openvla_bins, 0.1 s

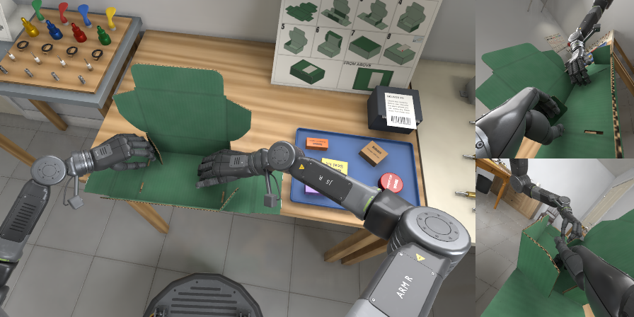R -54 65 785, -34 42 84, -93 -28 -24, 0, tips 56 104 74, 21 89 126, 5 89 125, -13 91 122, -32 97 106. L -250 6 786, 49 16 85, -74 60 31, 20, tips 15 -29 124, 21 -64 125, 4 -65 126, -13 -65 121, -28 -67 110. Base. Camera 1528, -1 -46 -89

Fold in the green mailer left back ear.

128 128 128 128 128 128 0 128 128 128 128 128 128 127 127 128 128 128 128 128 128 128 119 131 125 128 129 130 54 128 128 128 128 128 128 128 128 128 128 128 128 128 128 128 128 128 128
